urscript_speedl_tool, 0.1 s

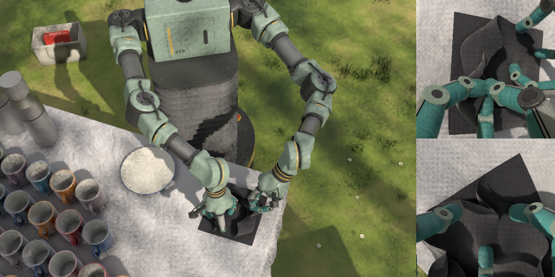R -20 1250 533, 7 99 -15, -14 16 98, 56, tips 0 -36 147, 31 18 147, -31 18 147. L 85 1212 554, -48 84 -26, -81 -54 -25, 0, tips 0 5 147, 5 -3 143, -10 -6 146. Camera 1278, -4 83 56, 100 5 0

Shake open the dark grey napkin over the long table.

speedl(in_tool([0.004, -0.007, 0.031, 0.04, 0.00, -0.01]), a=5) # right
rq_move(154) # right
set_thumb([0.000, 0.000, 0.000]) # right
set_index([0.000, 0.000, 0.000]) # right
set_middle([0.000, 0.000, 0.000]) # right
speedl(in_tool([0.000, 0.000, 0.000, 0.00, 0.00, 0.00]), a=5) # left
rq_move(198) # left
set_thumb([0.000, 0.000, 0.000]) # left
set_index([0.000, 0.000, 0.000]) # left
set_middle([0.000, 0.000, 0.000]) # left
